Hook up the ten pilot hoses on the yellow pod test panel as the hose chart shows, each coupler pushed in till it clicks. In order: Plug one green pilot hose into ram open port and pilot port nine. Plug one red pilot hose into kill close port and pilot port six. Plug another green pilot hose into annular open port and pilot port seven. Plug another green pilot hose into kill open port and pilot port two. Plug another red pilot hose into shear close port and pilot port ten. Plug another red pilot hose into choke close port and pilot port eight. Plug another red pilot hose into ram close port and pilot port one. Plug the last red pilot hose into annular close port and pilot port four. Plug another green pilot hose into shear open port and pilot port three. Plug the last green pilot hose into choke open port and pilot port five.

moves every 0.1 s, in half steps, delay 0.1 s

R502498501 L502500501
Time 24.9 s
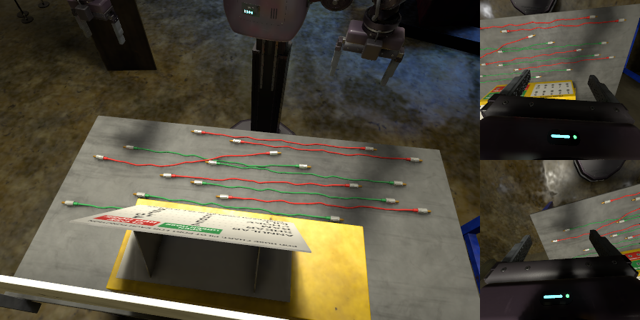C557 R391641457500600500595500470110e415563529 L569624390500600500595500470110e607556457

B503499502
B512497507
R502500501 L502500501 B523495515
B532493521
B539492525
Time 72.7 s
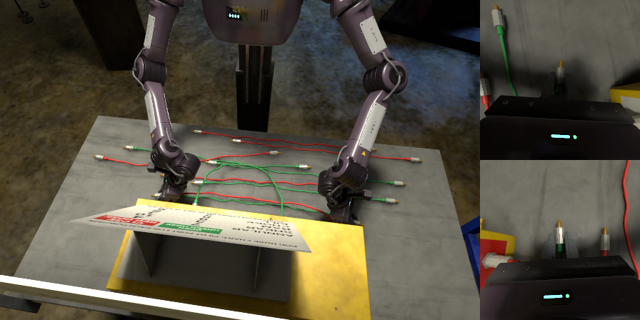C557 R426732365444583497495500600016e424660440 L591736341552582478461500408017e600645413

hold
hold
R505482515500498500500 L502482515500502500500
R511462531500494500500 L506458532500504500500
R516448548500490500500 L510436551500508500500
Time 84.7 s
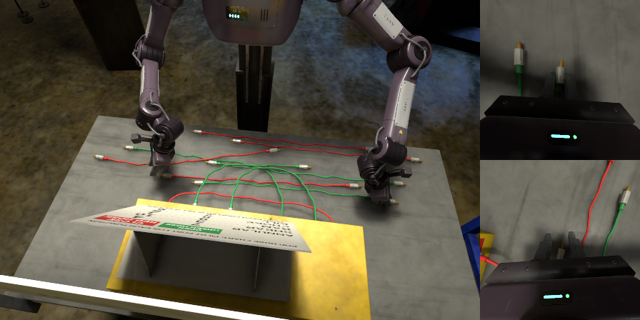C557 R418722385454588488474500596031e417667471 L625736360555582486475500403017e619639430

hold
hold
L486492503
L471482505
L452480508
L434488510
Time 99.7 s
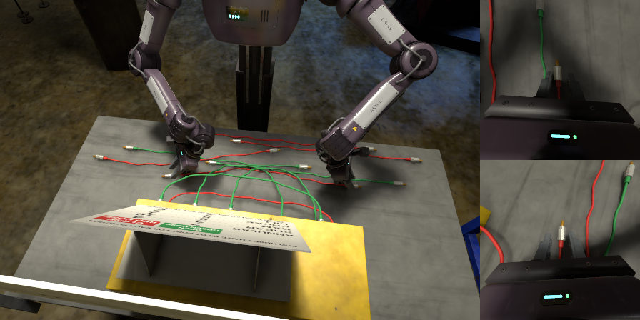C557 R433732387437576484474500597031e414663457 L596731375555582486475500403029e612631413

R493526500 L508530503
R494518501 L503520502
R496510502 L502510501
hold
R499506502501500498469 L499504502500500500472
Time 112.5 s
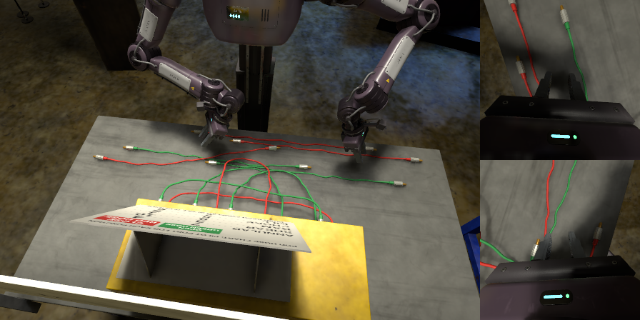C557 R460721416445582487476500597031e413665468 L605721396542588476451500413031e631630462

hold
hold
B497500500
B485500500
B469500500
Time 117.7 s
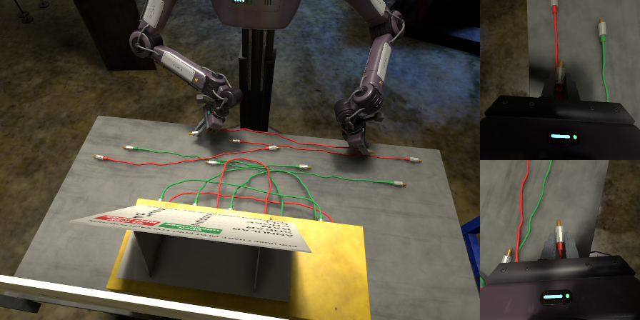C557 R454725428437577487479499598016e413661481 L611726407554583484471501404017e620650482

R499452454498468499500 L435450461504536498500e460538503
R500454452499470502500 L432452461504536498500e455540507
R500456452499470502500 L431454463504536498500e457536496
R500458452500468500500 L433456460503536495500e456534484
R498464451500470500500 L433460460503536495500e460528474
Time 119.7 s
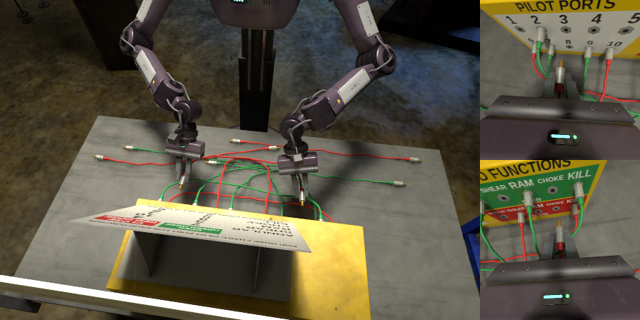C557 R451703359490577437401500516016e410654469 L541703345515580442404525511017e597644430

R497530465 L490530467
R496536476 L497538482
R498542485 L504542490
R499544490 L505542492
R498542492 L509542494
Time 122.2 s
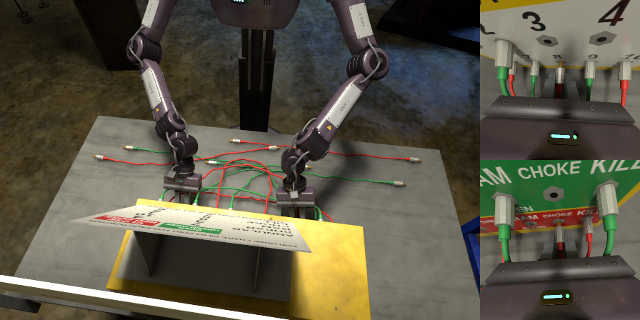C557 R449723345491577437401500514016e419654458 L542722332513580441404525513017e589643425

L499498494
hold
L499498494
R498498489 L498498489
R496498483 L497498482
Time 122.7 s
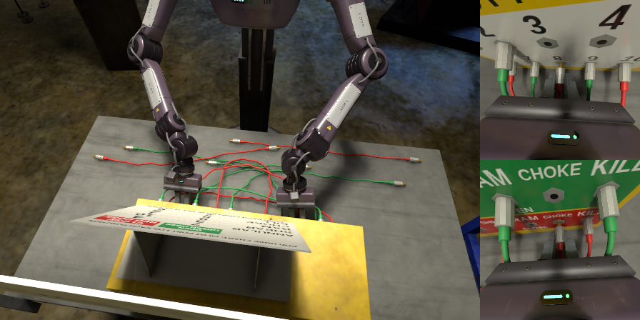C557 R449723345491577437401500514016e419654458 L541722331513580442404525513017e588643425

R496496476 L496496476
R496494473497500501500 L496494473
R494492465 L494492468494500501500
R493492460494500498500 L494490465
R494492465 L496492473493502503500
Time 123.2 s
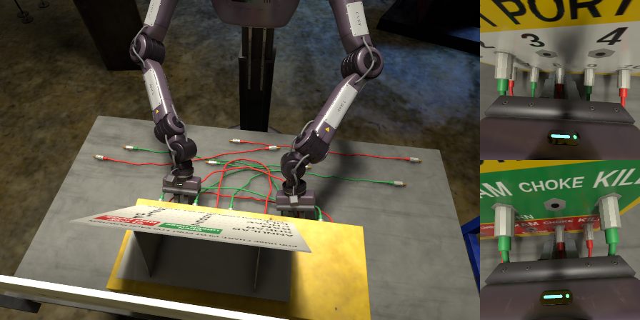C557 R449723342491578437401499513016e422653455 L541722329513581442404526514017e584643423

R495492471 L496492476
R496494483 L498496489494500501500
R498498499496502500500 L498498499497498501500
R497498501 L499498502
R498498499
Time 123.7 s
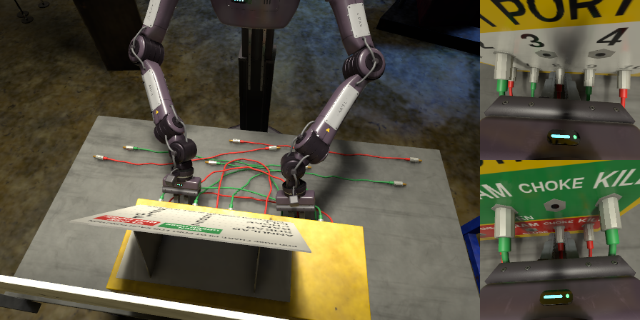C557 R449723342491577437401500514016e420653456 L541722329513580442404525513017e587643423

L500498500
hold
R501498503500500500500 B500500500
hold
hold
hold
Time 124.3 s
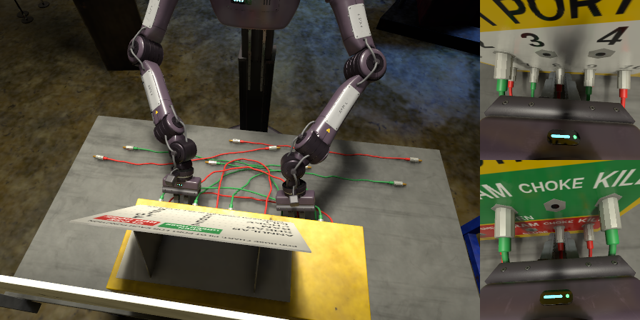C557 R449723342491577437401500513016e420653456 L541722329513580441404525513017e587643424

R499498502500500500511 L501498498499500502511
hold
hold
hold
R499498502 L498498503
R501480513498500499500 L496484514
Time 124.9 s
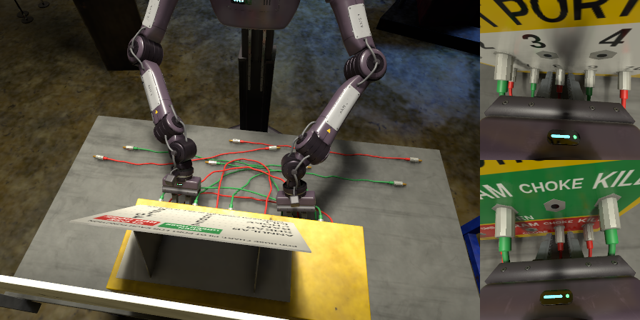C557 R449723342491577437401500513027e419653456 L541722328512580441404525513028e587643424

R503458525 L494468527
R504448538 L506444539500492500500
R505448544 L522422552502484501500
R505458544500504500500 L535410556501480503500
R507468538500508500504 L544412557501480503504
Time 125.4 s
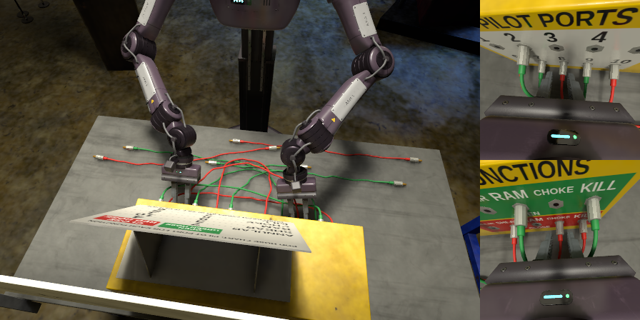C557 R449713349492577436401500513027e413653462 L542711336515580442403524508028e595643427

R512470541500512500500 L552426559502480504500
R519464548500518500500 L558440565502480504500
R525466561502522501500 L568464572501476506500e495558563
R532466573503524499500 L577490576500472507500e485576587
R538478579503526499500 L587508579501470510500e484572599
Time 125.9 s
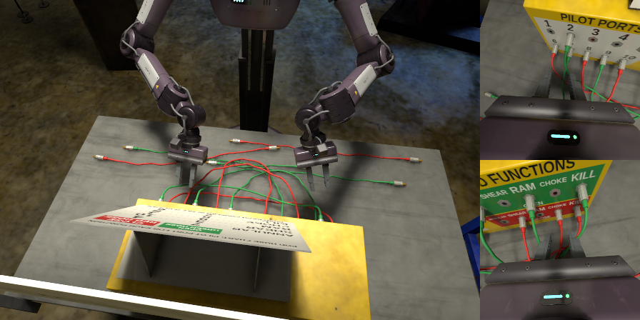C557 R454703364482577439404500529031e411656470 L559692355523581446403518487032e600656446

R539496580503528499500 L592512575501470510500e490556601
R543510575503528499500 L593516569501470510500e503534599
R543518570504528498500 L592518564501470510500e514518597
R542522567504530498500 L594518560499470509500e526502585
R544524568504530498500 L595518559497470508500e537486571
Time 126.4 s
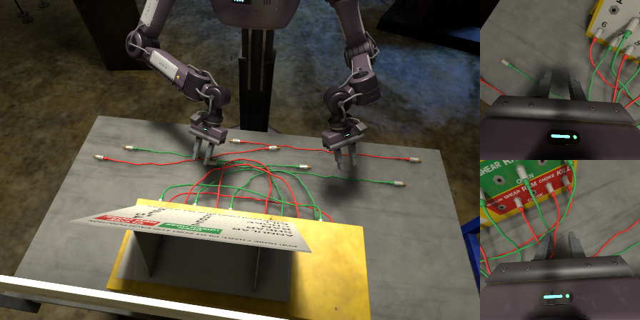C557 R465703383469579446414501550031e414658471 L582695372527584453408509463032e600665469

R545522567504530498500 L598520555498472506500e545476564
R546522565504532498500 L597520552498472506500e545468560
R547524563505532496500 L595524551498472506500e543462556
R546524562505532496500 L595528549500474504500e539460554
R547524561505530496500 L594532546500474504500
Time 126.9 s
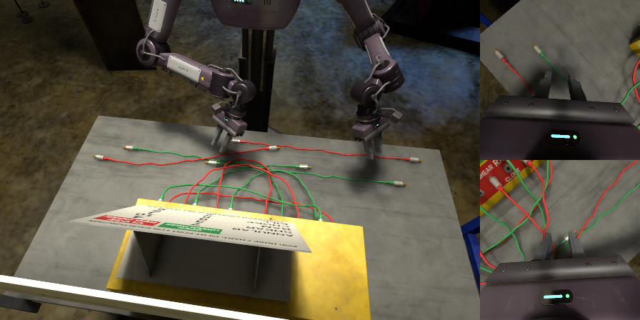C557 R478709400457581460432501574031e423662468 L609702386533585460421502439032e612658488

R546524558504530498500 L593536543500474504500
R546524558502532497500 L593540540501474503500
R547526556503532495500 L591542539502476501500
R547526553503530495500 L592542538502476501500
R545524552502530494500 L592544538502476501500e503492507
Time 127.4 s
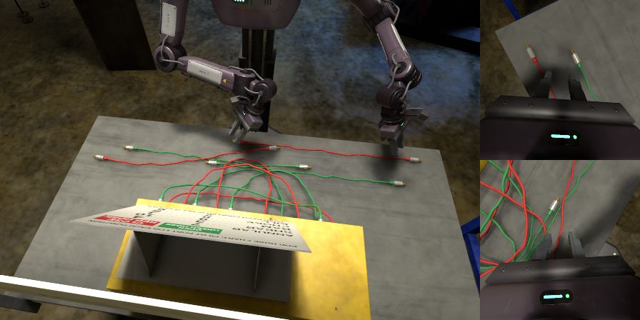C557 R492717417450584479460500592031e439668469 L638714398539587470439500421032e620648499

R538520545500526496500 L577536532502480501500
R527516532499518497500 L553526524500484500500
R514508519501510498500 L527512513500492500500
L508502505
hold
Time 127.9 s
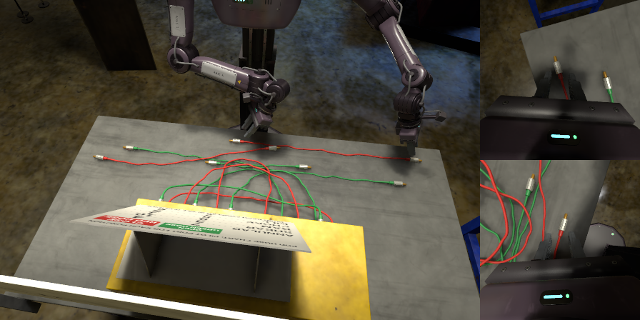C557 R501721426450586488477500597031e446670470 L654722404542588477451500413032e620647499

hold
hold
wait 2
R499500502 L496498502
hold
hold
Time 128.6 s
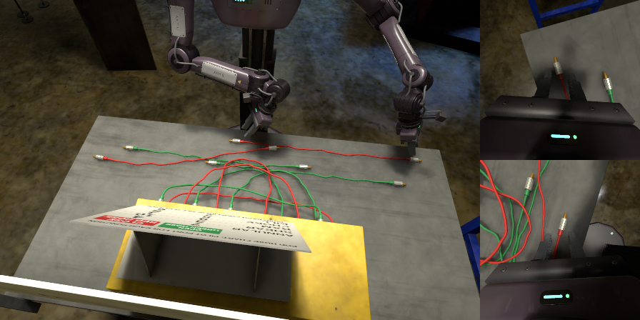C557 R501722426450586488477500597031e446670470 L653722404542588477451500413032e620647499

hold
R481518500497504508504 L503508499497488493500
R464536496495506516500 L508520495493476488500
R466542497496504514500 L512532493493474488500
R476538501498502506500 L513542494495480490500
R483536504 L513544499497488493500
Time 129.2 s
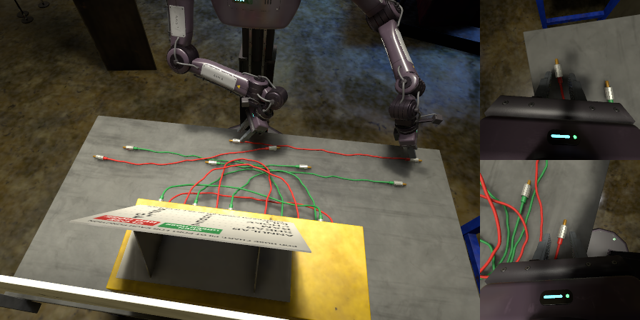C557 R495728425443581488480500598035e446669469 L655726403550584480464500407032e620648496

R488534504 L511538502499496497500
R492524505 L506528502
R496516502 L502518501
hold
R499504502500500500500 L499504502
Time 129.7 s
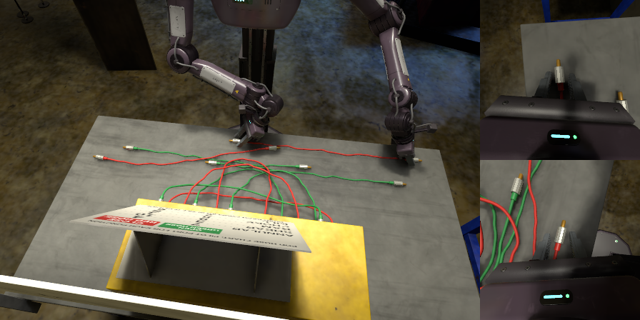C557 R493736425442580488480500598035e445669470 L658736402554582482469500405032e621648491

hold
R499504502500500500465 L499504502500500500469
hold
hold
hold
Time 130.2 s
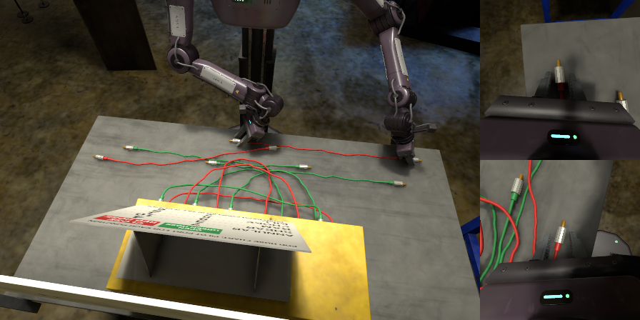C557 R493736425441580488480500598035e446669470 L658736402554582482469500405029e621648491

hold
hold
hold
hold
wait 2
R497468501500492500500 L497474501501510503500
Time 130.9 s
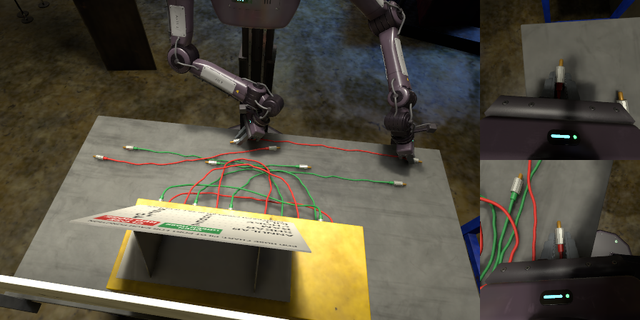C557 R493736426441580488480500598016e446669470 L658736402554582482469500405017e621648491

R497438498500482500500 L496450500501518503500
R490448486500480500500 L481448488500522500500
R479474473500480500500 L461466475498524499500
R471480456498474499500 L442468461498528499500e507494493
R467474448498470499500 L425462454500534500500e505494492
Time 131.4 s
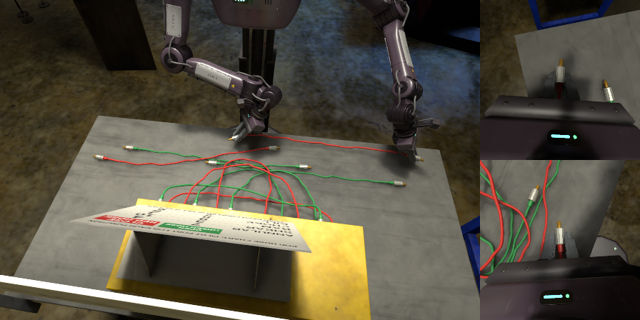C557 R490726421445580479464500593016e437667468 L652726398549582472452500412017e624644494

R464460449495468497500 L415454455500536500500e508492491
R464450453490468494500 L412448460500536500500e508492491
R462444455485468490500 L410444462500536500500e504498486
R462440455483470489500 L412442460500536500500
R462444452483472486500 L414448460500534500500
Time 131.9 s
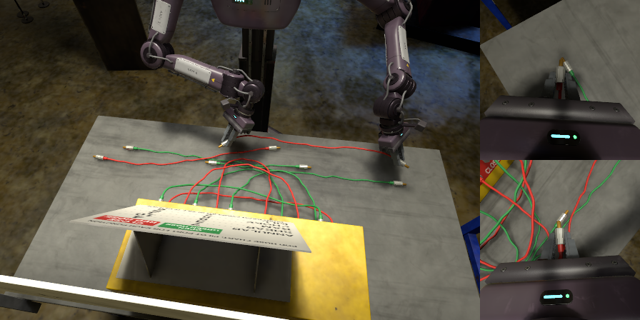C557 R480713407459580456438510578016e419659467 L629713386538582458425500434017e626642491

R466450450483472482500 L416452456500532500500
R467456448483472482500 L420460454499532502500
R467462451484472480500 L423466453499532502500e490518456
R470472447484472480500e455480552 L429476455500532500500e487518454
R470484447485472479500e464484548 L430486453500532500500
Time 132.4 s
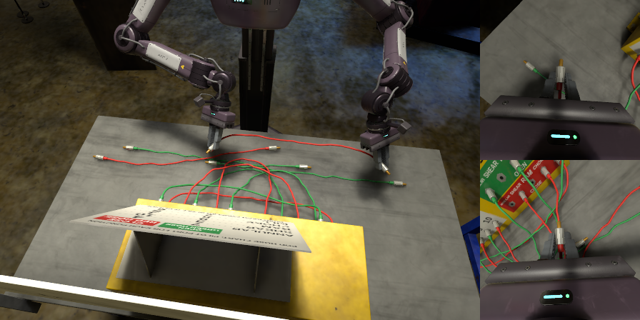C557 R471701392486576437424532556016e402651477 L607702373523582448408500460017e624646480

R469492445485472479500 L431492451499530502500
R467498443488472478500 L428496449499530502500
R464500437491472477500 L423498446500532500500
R463500431492472476500 L419498441500532500500
R461500423493472477500 L420498432500532500500
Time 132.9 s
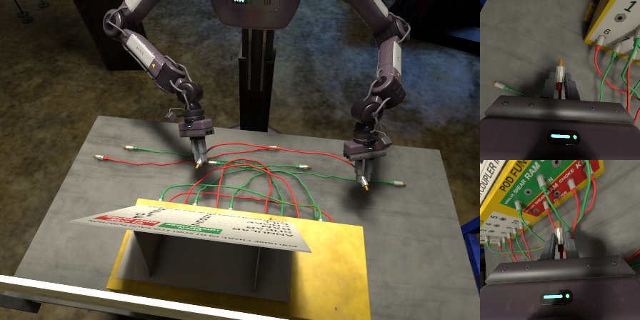C557 R463700375519568429421553529016e395644481 L587701358507583444401500489016e618650464

R463502417496474481500 L424498425499530502500e449518427
R468506416497478486500 L437498424499526502500e448512429
R477512421498482492500 L453498429500522500500e453502432
R491524444499490497500 L475500451500512500500
R502534471 L490502475
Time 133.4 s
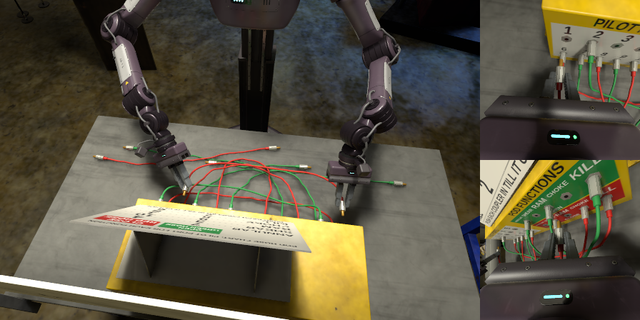C557 R455702354542561433425565512016e399644471 L570702339493583444401500512016e608652449

R513540487 L499502490
R515538491 L502502494
R518540490 L500504493
R520544491 L500504493
R521542492 L498504496
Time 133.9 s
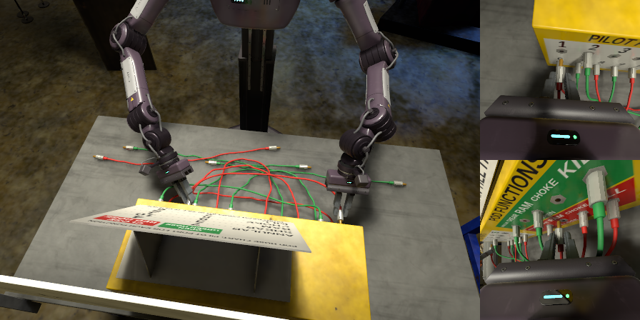C557 R458714348543561434424564511016e408649463 L569703334492583444401500513017e604652444

R521538497 L498504499
R519532500
R514524500 L501500503
hold
R503502502500498500500
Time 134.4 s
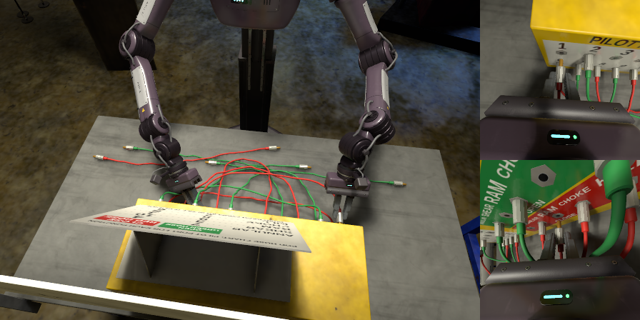C557 R463722347542562434424564511016e413651461 L569704333492583444401500513017e604652444

hold
hold
R500500488 L498498492
R498500477 L497498479
R498498473 L497498475
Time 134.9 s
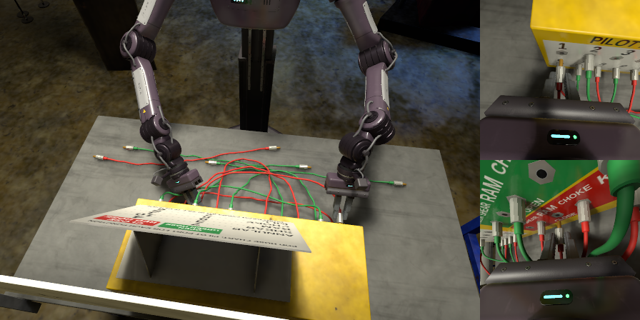C557 R463723346543562434424564511016e414651460 L569704332492583444401500513017e604652443

R496498473 L496498476
R494494472498500499500 L496496476497500501500
R493494467 L495494471
R494492465497502501500 L496492469496500500500
R493490462 L497490465
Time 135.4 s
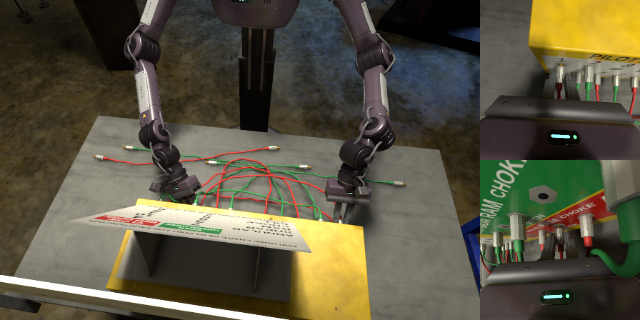C557 R463723341543562434425565511016e418650454 L568704327492583445401500514016e600650438

R493490462 L495490466
R494492468 L496492476
R495494485496500500500 L499494487
R498498496 L500498500493498503500
R498498499497500501500 L501498503496498502500
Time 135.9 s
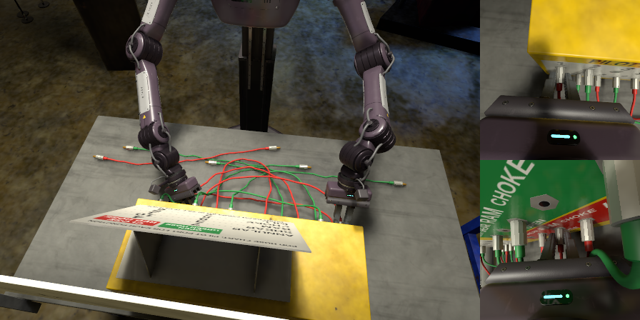C557 R463723340543562435424565511016e420649452 L568704326493583445401501514016e599649436

L500498500
hold
hold
R499498502500500500500 L499498502500500500500 B500500500
hold
hold
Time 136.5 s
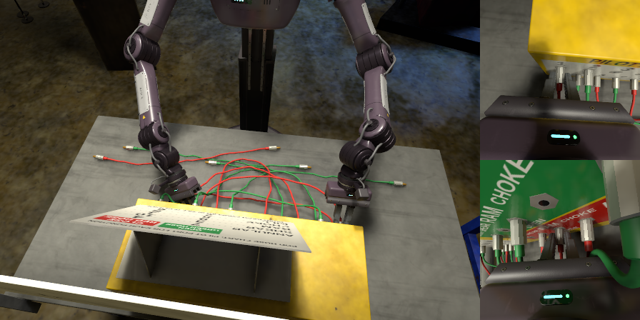C557 R463723340543562434424565511016e418650454 L568704326493583445401500514016e600650438

hold
R501498503 L499498502
hold
hold
hold
R500498504500500500511 L500498504500500500511
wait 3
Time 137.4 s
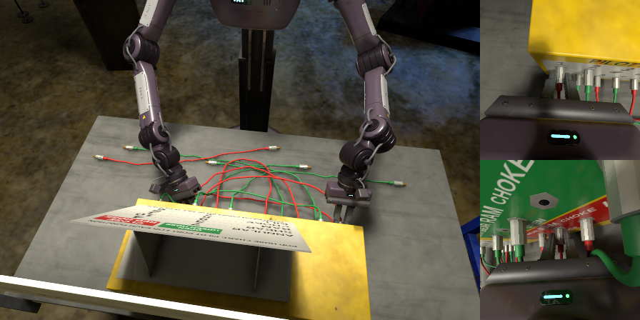C557 R463723340542562434424564511016e417650455 L568704326493583445401500514016e600650438

hold
hold
R497494501 L501494503
R486480515498498499500 L501474510497500501500
R472466532 L502460527497496501500
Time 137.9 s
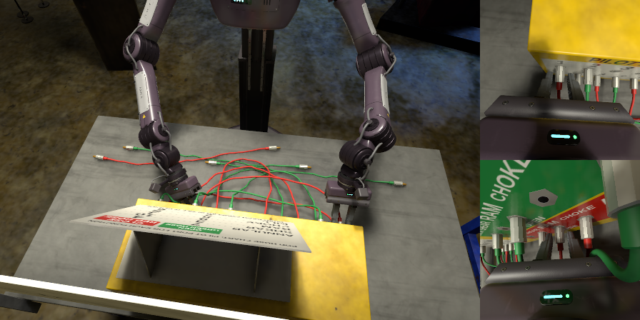C557 R462722341543562434424565511027e415650457 L568703326492583445401500514027e602650439

R464452546 L495464552500484500500
R465450547500500500500 L488478563500478500500e503522533
R478470531 L489490540500484500500e484530525
R494490510 L494500513e467532515
Le463530510
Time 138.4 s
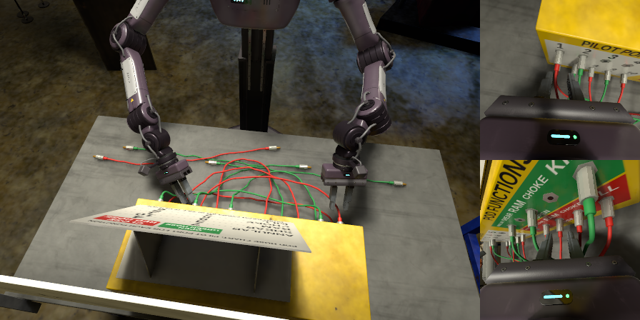C557 R455713350543561433425565511027e405648465 L566696337499582443400500501027e601656447

R500498500500500500504 L501502503500500500504e465528513
R488476519501508503500 L492498538500488500500e477530533
R474450540501518506500 L480494580500474500500e490530553
R464434553502524511500 L470496599500468500500e497524557
R456434555504526519500 L466504597501468498500
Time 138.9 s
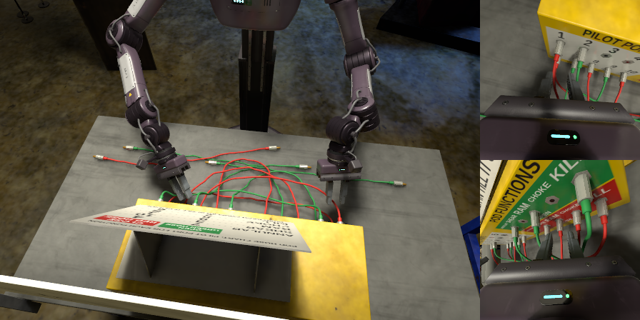C557 R452707355535563431424562519031e398644473 L564697347506583444401499489032e596664458

R451456547509526523500 L465516584503468499500
R449482539511526524500 L466526571503470499500
R449502539513524525500 L467530562502472501500
R447510542514524523500 L468530561502474501500
R443514544515526521500 L467530562502474501500
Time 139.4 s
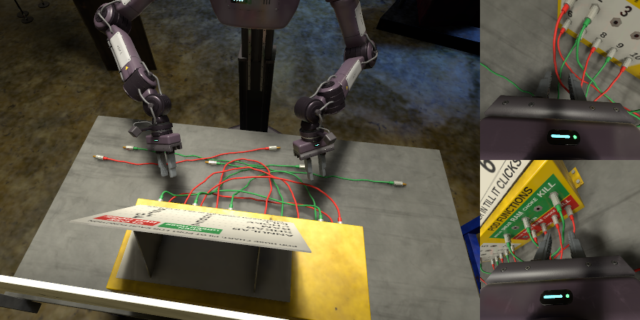C557 R438699367503574432420542542031e392639479 L554703368521583449408500461031e601663464

R441516543515526521500 L465530563502474501500
R438518541518526521500 L462528559502474501500
R435520542519526519500 L462528556502474501500
R433520542518528516500 L460524555503474502500
R429522545517528514500 L459522557503472502500
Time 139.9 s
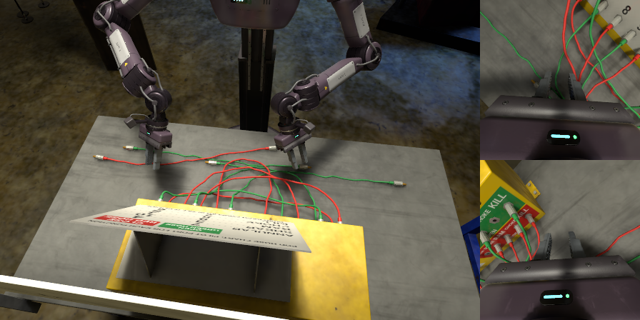C557 R421704379474581447428519566031e392640480 L544711384532584457421500439031e599663460

R423522546517530511500 L457520560502472501500
R420524546515532510500 L454518561502472501500
R418526547515534507500 L452518560503470502500
R414528549512536503500 L451518559503470502500
R409528549509536501500 L449516558501470503500
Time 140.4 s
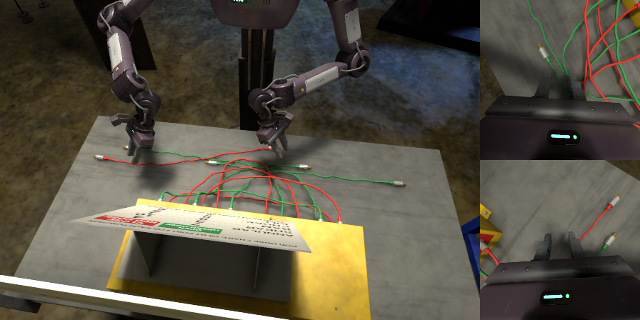C557 R401710390456584468447504585031e394642481 L533716399541586468438500421031e591666458

R409530549506534499500 L449516558501470503500
R410530547503534499500 L450514556502470504500
R412528546501534498500 L452514553502472504500
R426522538499528497500 L460512543501476503500
R448516529501520498500 L471508531501484503500
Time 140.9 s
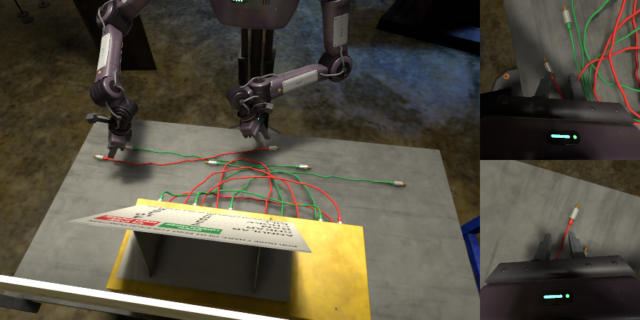C557 R373720404449586489480500598031e391641485 L517721415546587483465500406031e576671459

R472508518500512500500 L485502516502492501500
hold
hold
L503500502499500502500
hold
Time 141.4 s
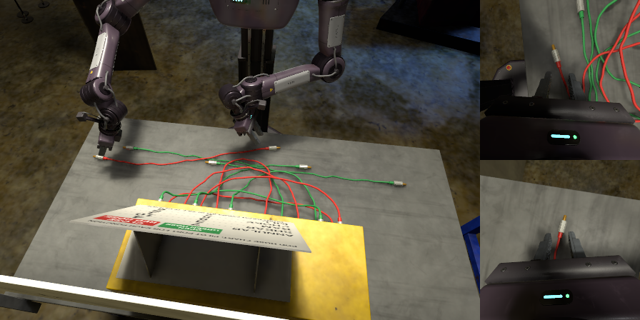C557 R368722407449586493488501599031e391640486 L514721418546587486470501405031e573671459

hold
R504496500 L502498501
hold
hold
hold
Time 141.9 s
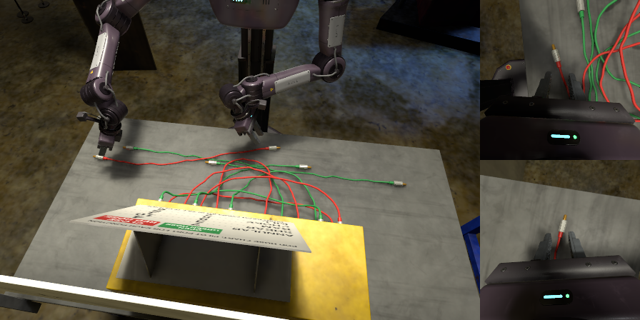C557 R368722406449586493487500599031e391641486 L514722418546588486470500405031e574671459

R493508503500510507500 L530512498498496492504e511494486
R485522502500520514500 L555528495495494485500e526490478
R483536501500520514500 L556538493496496488500
R483542501500516512500 L543542496498496492500
R483542504 L528542501
